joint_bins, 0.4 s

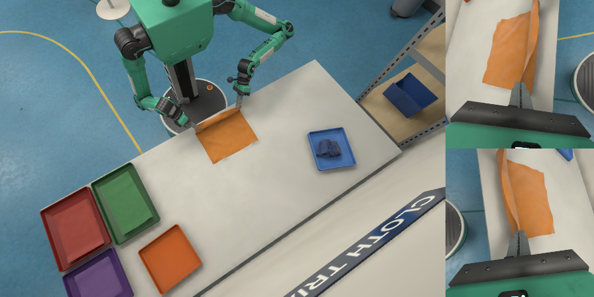R joints 0 10 -5 137 -147 96 107, 461 -154 857, 49 46 -74, 84 -2 54, 2. L joints 40 52 -61 134 41 -63 -25, 470 110 856, 45 -48 -75, -85 2 -52, 2. Torso joints 595. Base. Camera 1022 -309 2015, -31 17 -94, 52 85 -1

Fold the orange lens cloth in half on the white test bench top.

168 146 115 104 162 160 174 1 154 117 133 101 194 107 115 0 128 128 128 128
